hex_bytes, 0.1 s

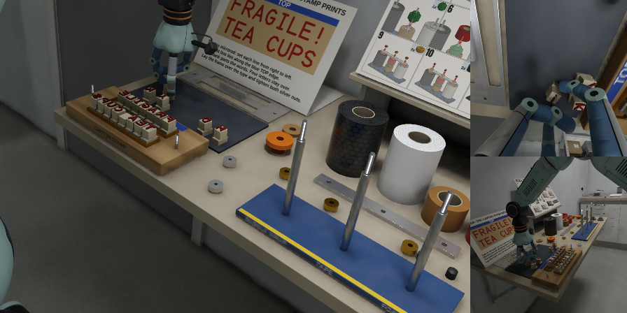R -79 550 1085, -1 100 0, -87 0 -49, 39, tips 0 28 102, 23 13 147, -23 13 147. Base. Camera 589, 6 56 83, 99 -11 0

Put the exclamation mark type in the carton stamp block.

80180180C800800800BA7800800800800800800800800800800800800
